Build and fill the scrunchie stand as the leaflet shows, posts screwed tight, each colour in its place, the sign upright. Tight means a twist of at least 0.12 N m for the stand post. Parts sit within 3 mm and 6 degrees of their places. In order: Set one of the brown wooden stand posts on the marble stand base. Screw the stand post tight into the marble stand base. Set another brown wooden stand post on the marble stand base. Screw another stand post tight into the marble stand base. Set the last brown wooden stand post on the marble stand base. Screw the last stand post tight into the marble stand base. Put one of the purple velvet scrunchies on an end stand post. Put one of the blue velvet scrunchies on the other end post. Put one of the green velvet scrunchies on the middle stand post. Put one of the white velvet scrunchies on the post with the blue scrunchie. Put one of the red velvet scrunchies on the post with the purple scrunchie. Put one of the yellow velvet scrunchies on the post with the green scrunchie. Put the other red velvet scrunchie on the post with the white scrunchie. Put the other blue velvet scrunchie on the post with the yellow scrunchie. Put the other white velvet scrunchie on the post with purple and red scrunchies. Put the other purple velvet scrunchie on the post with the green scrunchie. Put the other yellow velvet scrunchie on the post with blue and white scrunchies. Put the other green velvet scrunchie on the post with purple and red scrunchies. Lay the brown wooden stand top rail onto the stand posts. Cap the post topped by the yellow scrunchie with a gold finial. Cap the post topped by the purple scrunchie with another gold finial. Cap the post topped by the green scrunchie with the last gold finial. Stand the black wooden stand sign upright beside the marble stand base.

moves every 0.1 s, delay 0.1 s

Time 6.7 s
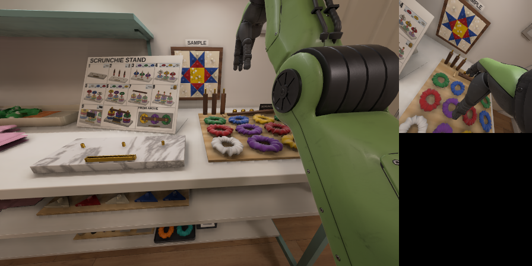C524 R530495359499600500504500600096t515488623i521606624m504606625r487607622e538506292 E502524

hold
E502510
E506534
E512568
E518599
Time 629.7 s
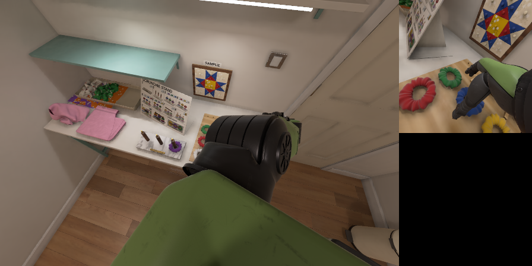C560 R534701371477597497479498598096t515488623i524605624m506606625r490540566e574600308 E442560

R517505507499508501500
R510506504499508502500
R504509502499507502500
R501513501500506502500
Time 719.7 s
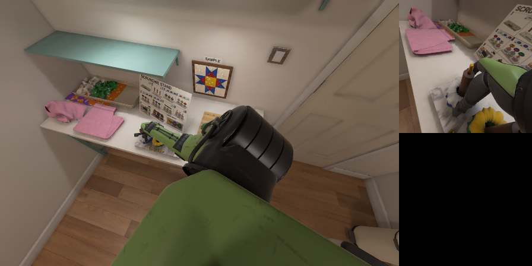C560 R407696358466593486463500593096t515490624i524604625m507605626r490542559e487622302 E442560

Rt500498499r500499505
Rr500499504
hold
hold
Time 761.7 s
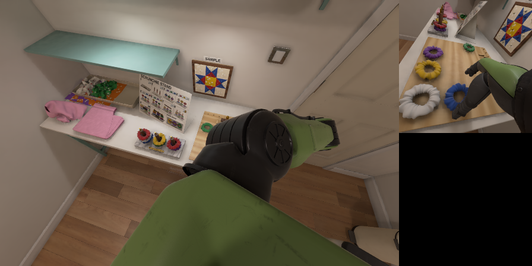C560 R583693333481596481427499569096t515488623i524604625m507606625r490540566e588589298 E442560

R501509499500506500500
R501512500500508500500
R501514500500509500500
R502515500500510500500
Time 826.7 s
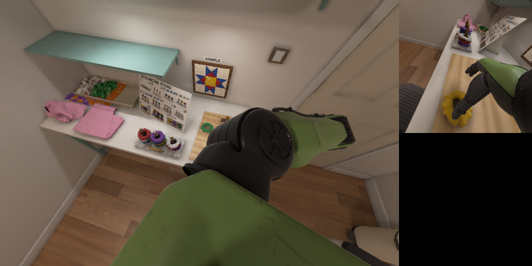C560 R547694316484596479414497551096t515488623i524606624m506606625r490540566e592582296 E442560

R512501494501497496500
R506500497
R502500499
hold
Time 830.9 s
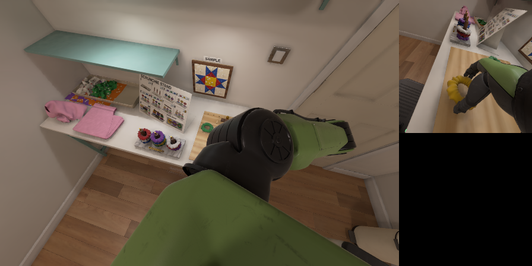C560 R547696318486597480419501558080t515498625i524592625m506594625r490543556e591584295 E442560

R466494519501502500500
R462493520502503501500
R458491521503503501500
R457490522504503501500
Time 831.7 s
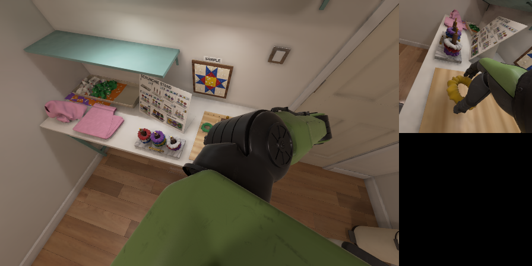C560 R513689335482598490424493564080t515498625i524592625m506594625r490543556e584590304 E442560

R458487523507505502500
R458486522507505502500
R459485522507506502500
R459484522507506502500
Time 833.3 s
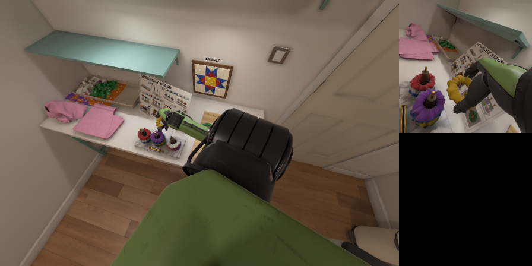C560 R440662362470595510458477588080t515498625i524592625m506594625r490543556e528628301 E442560

R450495496492502501500
R452499494492500499500
R455503494492498497500
R462507494494496495500
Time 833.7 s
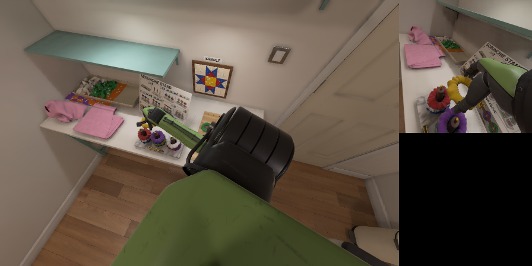C560 R419661360470595498459489591080t515498625i524592625m506594625r490543556e504627300 E442560

R471509494495495494500
R479509495497496495500
R486507497498497496500
R492504498499498498500
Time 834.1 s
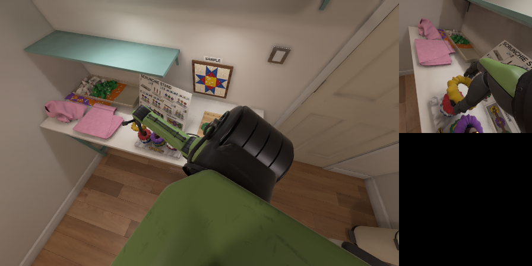C560 R408665357478597490453498588080t515498625i524592625m506594625r490543556e492624301 E442560

hold
hold
R501500500500500500500
hold
hold
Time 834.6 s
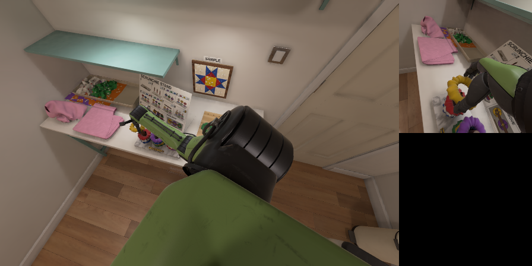C560 R406665357479597489452500588080t515498625i524592625m506594625r490543556e491623301 E442560

R500504502500500499500i499495500
R500509504
R499515503
R499519500500499500500
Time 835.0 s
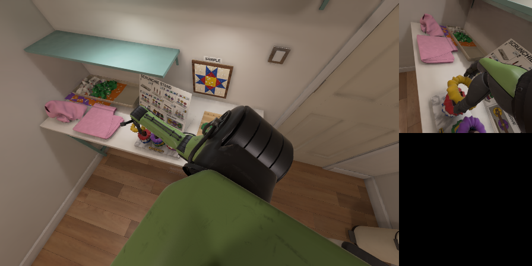C560 R406669358480597489452500588080t515498625i523592625m506593625r490543556e490623302 E442560

R500522498
R501522498
R501522499500499501500
R500521499
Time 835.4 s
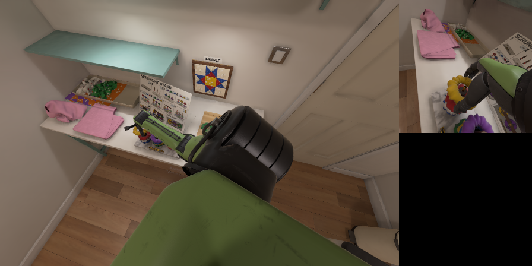C560 R406679357480597489451500587080t515498625i523592625m506593625r490543556e490623301 E442560

R500517499
R500512500
R500506500
R500502500
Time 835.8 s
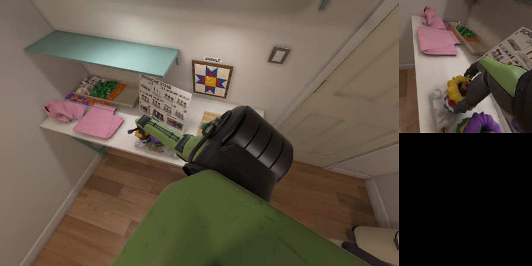C560 R406684357480597488450500587080t515498625i523592625m506593625r490543556e489623301 E442560

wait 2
Rt500507501i500496501m500496500
Rt500502500i500499500m500499500
Rt500499500i500501500m500501500
Rt500498500i500502500m500502500
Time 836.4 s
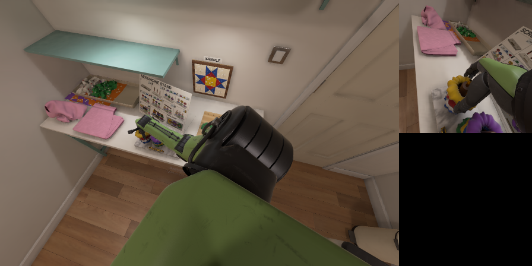C560 R406684357479597488450500587081t515497625i523592625m506594625r490543556e489623301 E442560

Rt500497500i500504500m500504500
Rt500497500i500504500m500505500
Rt500495499i500510500m500511500r500498504
Rt500495499r500497506
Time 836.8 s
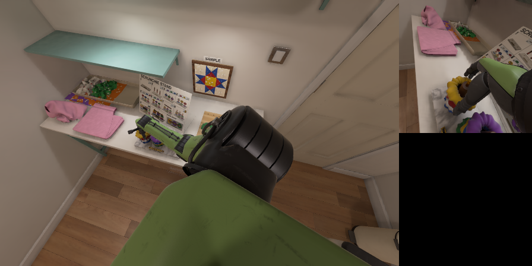C560 R406684357479597488450500587089t515493625i523597625m506598626r490543556e489623301 E442560

Ri500507499r500498508
Rt500497499
Rr500500504
hold
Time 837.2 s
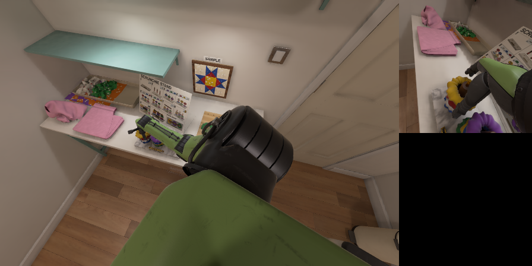C560 R406684357479597488450500587096t515488623i524605625m507606626r490540564e489623301 E442560

Rr500500502
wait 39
R500496499
R499490499
R499483500
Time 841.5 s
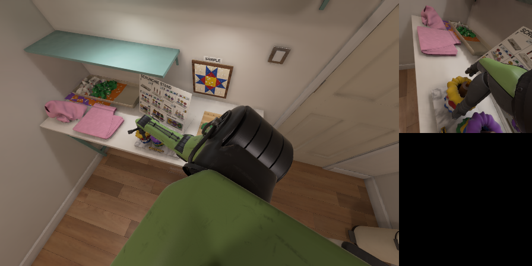C560 R406683357479597488450500587096t515488623i524606624m507606626r490540566e489623301 E442560

R500480501500501500500
R501480500500501501500
R501482499501502502500
R501487499501503506500
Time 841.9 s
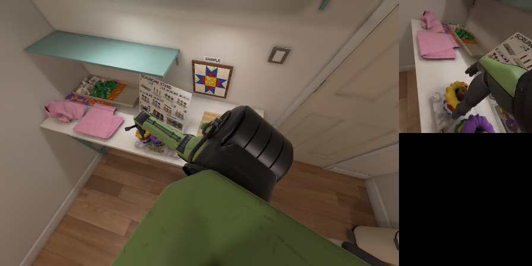C560 R406675357478597489452499587096t515488623i524606624m507606626r490540566e491624300 E442560

R503492499502505510500
R508495498502506513500
R514496497502506514500
R523497495502506515500
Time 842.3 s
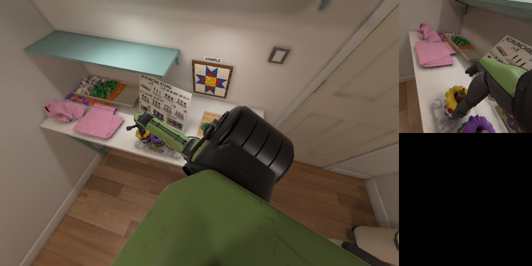C560 R408671357463593493459490591096t515488623i524606624m507606626r490540566e501628297 E442560

R532499493502506516500
R540500490501505515500
R544501487500503514500
R546502486499502512500
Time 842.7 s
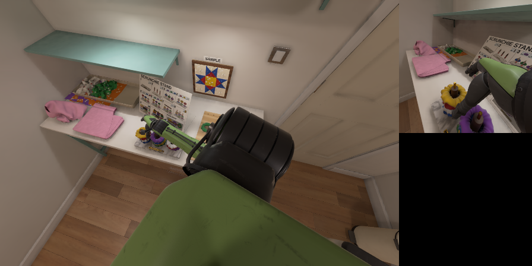C560 R422670354444583499470480593096t515488623i524606624m507606626r490540566e523631292 E442560

R546505486498501510500
R546507487496501509500
R546510487494501508500
R546512488492501507500
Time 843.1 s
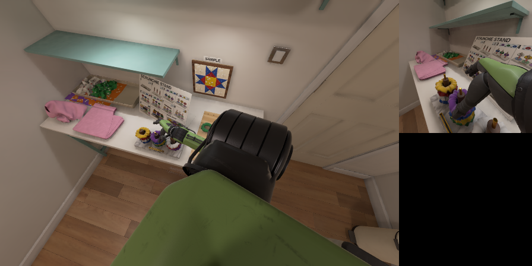C560 R441672348432573497474480595096t515488623i524606624m507606626r490540566e545627290 E442560

R546513491490502507500
R546514496489503506500
R547516500488503504500
R546517504488504502500
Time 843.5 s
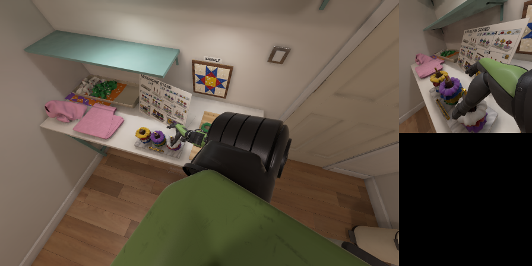C560 R461677345425566489479492597096t515488623i524606624m507606626r490540566e561619292 E442560

R544517508489506500500
R542516513490507497500
R541515517492507495500
R538513520495507491500
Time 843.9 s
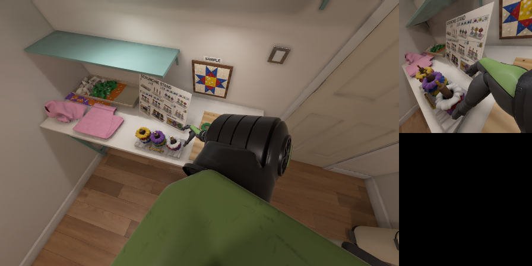C560 R480684349425565485487508599096t515488623i524606624m507606626r490540566e569611297 E442560

R535511522498507487500
R528509522500506484500
R523507521502506484500
R518505520503506484500
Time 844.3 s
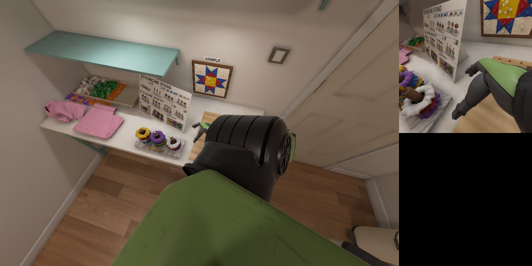C560 R494689358437577490499512599096t515488623i524606624m506606626r490540566e571606303 E442560

R517504519503506484500
R516503519503506484500
R517501520503507484500
R517500520502509485500
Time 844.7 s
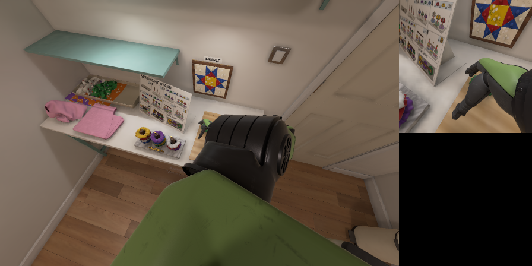C560 R502691367456590498510507599096t515488623i524606624m506606626r490540566e570606306 E442560

R517500519501511487500
R515500518501511490500
R514499516501511492500
R511499513500510494500
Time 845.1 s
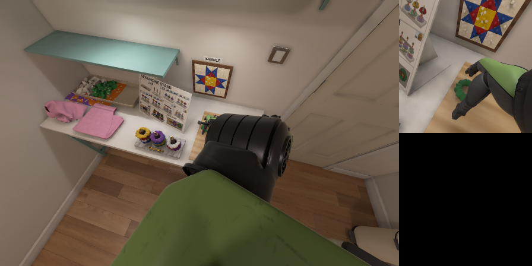C560 R510692375472596505526502597096t515488623i524606624m506606626r490540566e566607309 E442560

R509500510500509496500
R506500507500507498500
R505500505500505499500
hold
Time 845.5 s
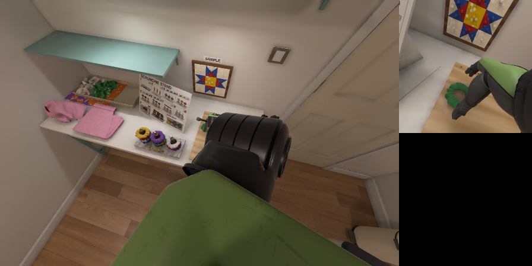C560 R514692379478597509537500593096t515488623i524606624m506606626r490540566e564608310 E442560

hold
hold
R500501500500498500500
R500502500500497500500
R500504500500495500500
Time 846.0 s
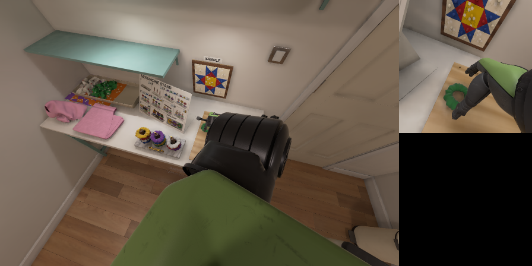C560 R514692380478597509537500593096t515488623i524606624m506606626r490540566e564608310 E442560

R500506500500494500500
R500509500500493500500
R499510500500491500500
R499513500500491500500
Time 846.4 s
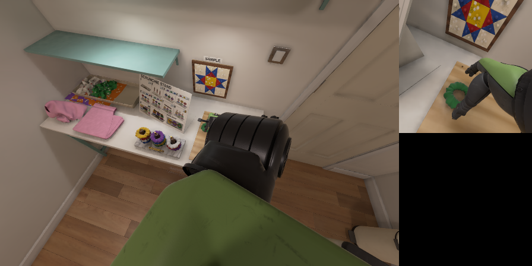C560 R514695379478597506528500596096t515488623i524606624m506606626r490540566e563609309 E442560

R500515500500492500500
R500515500500494500500
R500514500500495500500
R500513500500496500500
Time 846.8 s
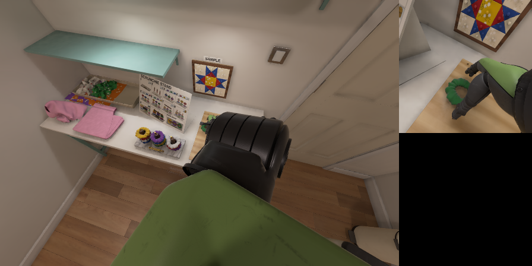C560 R514701379477597504517500598096t515488623i524606624m506606626r490540566e560612308 E442560

R500510500500497500500
R500505501
hold
hold
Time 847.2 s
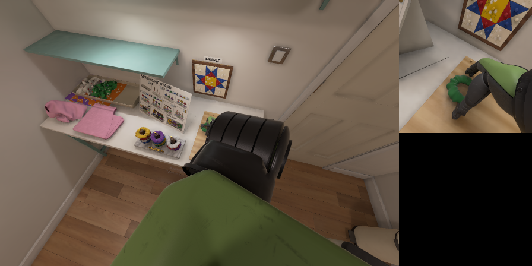C560 R514705379477597503514500599096t515488623i524606624m506606626r490540566e558614307 E442560

hold
Rt500509501i500492501m500492500
Ri500488501m500488500
Rt500508501i500488501m500489500
Rt500506501i500496500m500496500
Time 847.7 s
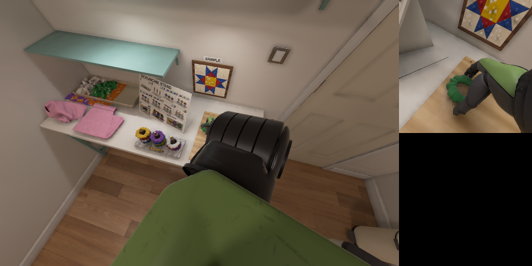C560 R514705379477597503514500599084t515496624i523595626m506596625r490540566e558614307 E442560

Rt500502501i500501500
Rt500507501i500499500m500499500r500500499
Rt500511501i500495501m500496500r500500497
Rt500513501i500493501m500494500
Rt500511501r500500497
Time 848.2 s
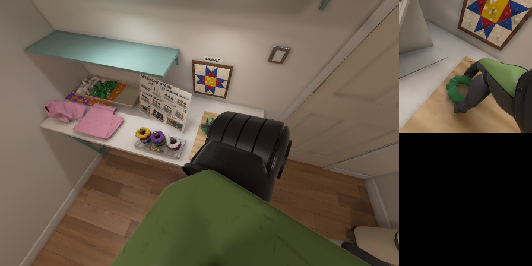C560 R514705379477597503514500599081t515499625i524595626m506596625r490540564e558614307 E442560

Ri499493501r500500497
Rt501510501m500494500
Rr500500497
Rr500501497
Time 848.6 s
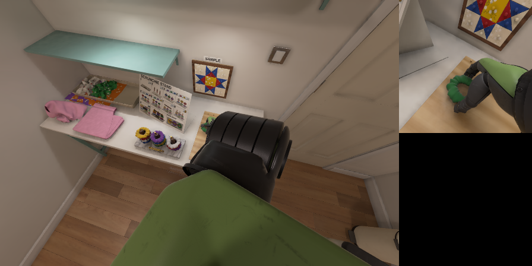C560 R514705379477597503514500599081t515499625i524594626m506595626r490540561e558614307 E442560

R500497500500501500500
R500493500500502500500r500501497
R500488500500504500500
R500483499500506500500
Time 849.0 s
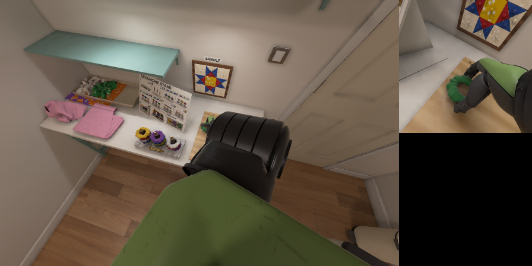C560 R514702379477597504517500599081t515499625i524594626m506595626r490541557e560613308 E442560

R499480498500505499500r500501499
R498480497501502498500
R493481495501499497500
R488482491501497497500
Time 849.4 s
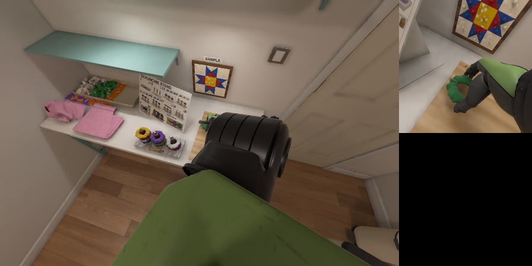C560 R513694379480598506521499598081t515499625i524594626m506595626r490542556e565608309 E442560

R482482487500496498500
R478482482500495499500
R473480478500494500500
R470479476499494501500
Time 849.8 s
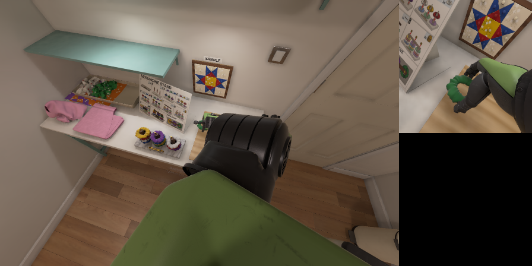C560 R504686372481598504514498599081t515499625i524594626m506595626r490542556e567607309 E442560

R467478474500493501500
R466476474500492502500
R465475475500491502500
R465475476501491502500
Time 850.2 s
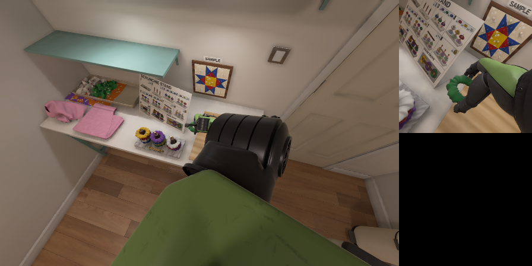C560 R489675361479598502503499600081t515499625i524594626m506595626r490542556e566609307 E442560

R465475476501491502500
R465477476501491503500
R466480477500491503500
R466484480500491503500
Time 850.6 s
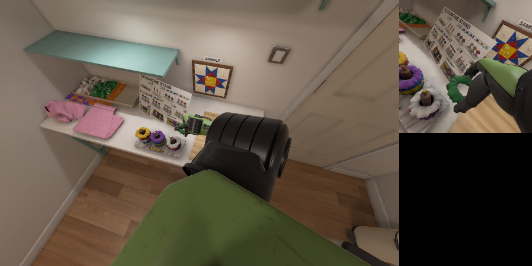C560 R475665351475597500489497599081t515499625i524594626m506595626r490542556e561615303 E442560

R468490483500492503500
R472495486500493502500
R476500489499494500500
R479505492499494498500
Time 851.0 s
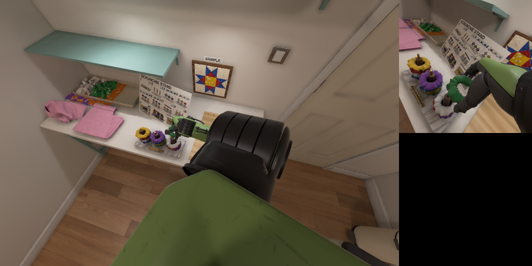C560 R463662345474596497479497598081t515499625i524594626m506595626r490542556e551622297 E442560

R483508494499495498500
R488509495499496498500
R494506497499498498500
R498503499
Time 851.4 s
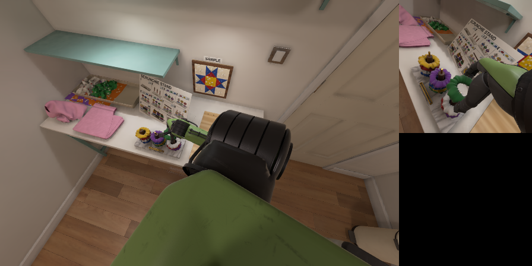C560 R458665343477597494473500596081t515499625i524594626m506595626r490542556e544626293 E442560

hold
hold
hold
R499504500500499500500
R499509500500498500500
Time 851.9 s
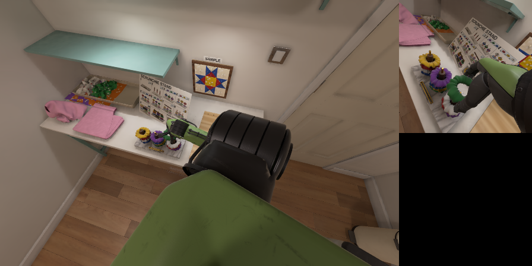C560 R457666343477597494473500596081t515499625i524594626m506595626r490542556e544627293 E442560

R499514500500497500500
R500519499500497500500
R500522500500497500500
R500523500500497500500
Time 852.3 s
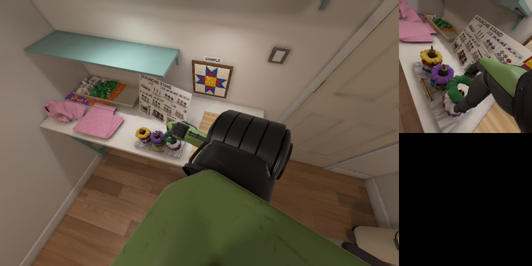C560 R457674343478597493469500595081t515499625i524594626m506595626r490542556e543627291 E442560

R500523500500497500500
R500522500
R500517501500499500500
R500511501500499500500
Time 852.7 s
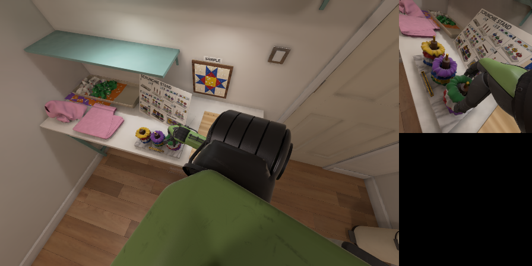C560 R457683343478597492466500594081t515499625i524594626m506595626r490542556e542628289 E442560

R500505500t499510501r500501500
hold
R500500500
hold
